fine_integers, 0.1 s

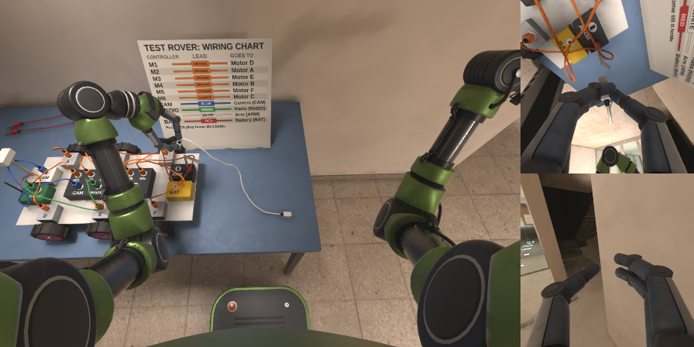R 568 -673 1317, 61 -79 -8, 79 61 -2, 20, tips 0 -19 145, 12 18 146, -12 18 147. L 538 224 1085, -3 -37 -93, 84 -52 18, 0, tips 0 11 145, 12 3 142, -12 -15 147. Base. Head -1 60. Camera 101 -2 1647, 50 -1 -87, -3 -100 0
56841,-67320,131716,7401,15329,-7031,2025,0,-1920,14538,1152,1791,14639,-1152,1837,14685,53831,22389,108468,24741,13275,-2908,19,0,1117,14503,1152,284,14194,-1151,-1509,14696,0,0,0,-260,10473

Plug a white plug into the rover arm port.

56816,-67305,131728,7410,15330,-7032,2019,0,-1937,14503,1151,1819,14648,-1152,1900,14651,55527,27452,102296,22605,14029,-5049,0,0,-183,13903,1152,484,14094,-1152,391,13796,2,11,1,-262,10473
